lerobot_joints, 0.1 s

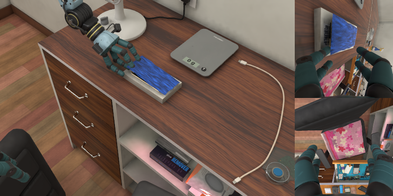R joints 105 -1 -80 49 -84 107 142, 533 12 306, 0 0 -100, 0 100 0, 112, tips 19 -66 131, 19 66 131, -19 66 131, -19 -66 131. L joints 29 123 -94 121 -77 -30 -6, 317 557 69, 81 16 -57, 56 11 82, 54, tips 19 35 131, 19 -35 131, -19 -35 131, -19 35 131. Torso joints 626. Camera 860 32 786, -43 49 -76, 75 67 1
{"right_j1.pos": 105.3, "right_j2.pos": -1.2, "right_j3.pos": -80.2, "right_j4.pos": 49.0, "right_j5.pos": -84.3, "right_j6.pos": 107.0, "right_j7.pos": 142.4, "right_grip.pos": 100, "right_thumb_x.pos": 18.6, "right_thumb_y.pos": -65.8, "right_thumb_z.pos": 131.2, "right_index_x.pos": 18.6, "right_index_y.pos": 65.7, "right_index_z.pos": 131.2, "right_middle_x.pos": -18.6, "right_middle_y.pos": 65.7, "right_middle_z.pos": 131.2, "right_ring_x.pos": -18.6, "right_ring_y.pos": -65.7, "right_ring_z.pos": 131.2, "left_j1.pos": 28.9, "left_j2.pos": 123.3, "left_j3.pos": -93.6, "left_j4.pos": 121.2, "left_j5.pos": -76.7, "left_j6.pos": -29.8, "left_j7.pos": -5.8, "left_grip.pos": 48, "left_thumb_x.pos": 18.5, "left_thumb_y.pos": 34.8, "left_thumb_z.pos": 131.1, "left_index_x.pos": 18.6, "left_index_y.pos": -34.9, "left_index_z.pos": 131.1, "left_middle_x.pos": -18.6, "left_middle_y.pos": -34.7, "left_middle_z.pos": 131.1, "left_ring_x.pos": -18.6, "left_ring_y.pos": 34.8, "left_ring_z.pos": 131.1, "t1.pos": 626.1}

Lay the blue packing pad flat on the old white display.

{"right_j1.pos": 105.3, "right_j2.pos": -1.2, "right_j3.pos": -80.2, "right_j4.pos": 49.0, "right_j5.pos": -84.2, "right_j6.pos": 107.0, "right_j7.pos": 142.4, "right_grip.pos": 100, "right_thumb_x.pos": 18.6, "right_thumb_y.pos": -65.8, "right_thumb_z.pos": 131.2, "right_index_x.pos": 18.6, "right_index_y.pos": 65.7, "right_index_z.pos": 131.2, "right_middle_x.pos": -18.6, "right_middle_y.pos": 65.7, "right_middle_z.pos": 131.2, "right_ring_x.pos": -18.6, "right_ring_y.pos": -65.7, "right_ring_z.pos": 131.2, "left_j1.pos": 28.5, "left_j2.pos": 124.0, "left_j3.pos": -92.0, "left_j4.pos": 121.5, "left_j5.pos": -75.3, "left_j6.pos": -27.2, "left_j7.pos": -6.5, "left_grip.pos": 53, "left_thumb_x.pos": 18.5, "left_thumb_y.pos": 37.7, "left_thumb_z.pos": 131.1, "left_index_x.pos": 18.6, "left_index_y.pos": -37.7, "left_index_z.pos": 131.0, "left_middle_x.pos": -18.6, "left_middle_y.pos": -38.4, "left_middle_z.pos": 131.1, "left_ring_x.pos": -18.6, "left_ring_y.pos": 37.6, "left_ring_z.pos": 131.1, "t1.pos": 626.1}
